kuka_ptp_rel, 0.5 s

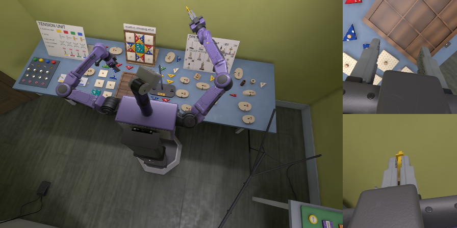R joints 124 37 58 74 80 -11 -159, 760 -142 509, 82 57 10, 50 -78 38, 7. L joints 164 84 27 116 -41 -102 1, 441 356 243, 13 -22 -97, -86 -52 0, 58. Torso joints 746. Base. Camera -281 -205 1331, 35 7 -93, 18 -98 -1

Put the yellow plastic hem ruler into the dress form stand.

R: PTP_REL {A1 -1.46, A2 0.78, A3 2.80, A4 0.20, A5 -1.73, A6 -8.17, A7 -0.98}
R: GRIP(0.0)
L: PTP_REL {A1 -0.02, A2 -0.05, A3 0.00, A4 0.00, A5 0.01, A6 0.04, A7 0.00}
